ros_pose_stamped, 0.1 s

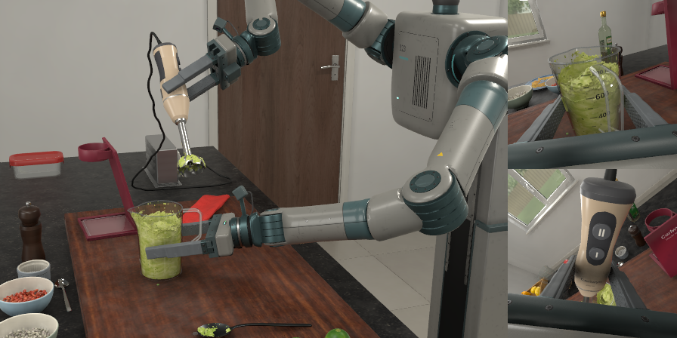R 762 42 404, 88 15 -46, -26 -67 -70, 57. L 825 152 109, 91 -38 -17, -39 -92 0, 93. Camera 1060 1477 682, -31 -91 -29, -95 32 1
right_pose: {position: {x: 0.7624, y: 0.0422, z: 0.4043}, orientation: {x: -0.796, y: 0.310, z: -0.447, w: 0.266}}
right_gripper: {position: 0.0568}
left_pose: {position: {x: 0.8245, y: 0.1518, z: 0.1092}, orientation: {x: 0.751, y: -0.151, z: 0.630, w: 0.128}}
left_gripper: {position: 0.0935}

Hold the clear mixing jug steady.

right_pose: {position: {x: 0.7723, y: 0.0528, z: 0.4120}, orientation: {x: -0.814, y: 0.228, z: -0.467, w: 0.258}}
right_gripper: {position: 0.0465}
left_pose: {position: {x: 0.8241, y: 0.1518, z: 0.1095}, orientation: {x: 0.751, y: -0.151, z: 0.629, w: 0.129}}
left_gripper: {position: 0.0838}
